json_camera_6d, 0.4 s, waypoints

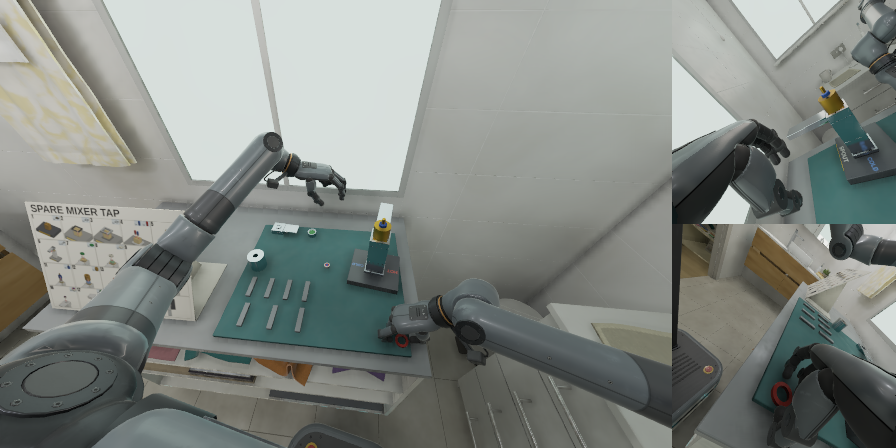R 164 290 565, 0 74 68, -98 -13 13, 22, tips 18 21 107, 27 75 109, 6 44 74, -13 40 66. L -16 -79 678, 34 66 67, -93 33 15, 47, tips 17 -15 124, 26 -78 125, 6 -78 125, -13 -41 66. Base. Head 15 43. Camera 605, 0 -74 -68
{"right": {"position": [0.164, 0.290, 0.565], "rotation": [-0.184, 0.665, -0.724, -0.983, -0.128, 0.133], "gripper": 0.022, "thumb": [0.018, 0.021, 0.107], "index": [0.027, 0.075, 0.109], "middle": [0.006, 0.044, 0.074], "ring": [-0.013, 0.040, 0.066]}, "left": {"position": [-0.016, -0.079, 0.678], "rotation": [0.125, 0.676, -0.727, -0.930, 0.334, 0.150], "gripper": 0.047, "thumb": [0.017, -0.015, 0.124], "index": [0.026, -0.078, 0.125], "middle": [0.006, -0.078, 0.125], "ring": [-0.013, -0.041, 0.066]}, "base": [0.000, 0.000, 0.000], "head": [0.258, 0.743]}

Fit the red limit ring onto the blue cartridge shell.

{"right": {"position": [0.164, 0.291, 0.565], "rotation": [-0.192, 0.672, -0.715, -0.981, -0.133, 0.139], "gripper": 0.027, "thumb": [0.018, 0.016, 0.108], "index": [0.027, 0.076, 0.109], "middle": [0.006, 0.044, 0.075], "ring": [-0.013, 0.040, 0.067]}, "left": {"position": [-0.016, -0.079, 0.678], "rotation": [0.125, 0.675, -0.727, -0.930, 0.334, 0.150], "gripper": 0.046, "thumb": [0.017, -0.015, 0.124], "index": [0.027, -0.078, 0.125], "middle": [0.006, -0.077, 0.124], "ring": [-0.013, -0.041, 0.066]}, "base": [0.000, 0.000, 0.000], "head": [0.258, 0.743]}
